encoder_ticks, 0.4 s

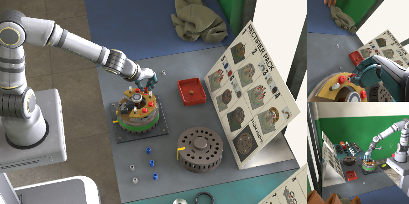R joints 110 -12 105 121 50 29 -57, 484 33 121, 0 0 -100, 96 27 0, 8, tips 13 29 104, 20 50 105, 5 50 105. Torso joints 495. Base. Camera 315 -1001 1279, 12 64 -76, 98 -21 -2
3303,1915,3239,3421,2621,2372,1402,8,13,29,104,20,50,105,5,50,105,495,0,0,2048

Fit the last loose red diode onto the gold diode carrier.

3320,1913,3252,3427,2637,2369,1384,0,14,37,102,19,46,104,5,47,104,495,0,0,2048
